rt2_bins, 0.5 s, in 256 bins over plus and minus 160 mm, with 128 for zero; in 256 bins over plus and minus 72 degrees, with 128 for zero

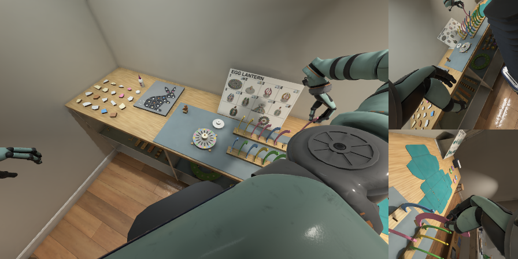R 161 -652 276, -25 33 -91, -85 -53 4, 1, tips 13 31 105, 18 46 105, 3 44 106. L 382 365 335, 0 -2 -100, -34 94 -2, 46, tips 12 -10 104, 18 -69 106, 3 -69 106. Base. Head -25 55. Camera 57 -31 710, 52 -24 -82, -42 -91 0

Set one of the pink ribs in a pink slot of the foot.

0 153 193 181 128 127 82 255 128 128 128 128 128 128 128 128 128 127 128 128 128 128 128 108 128 128 128 128 128 128 128 128 128 128 128 128 128 128
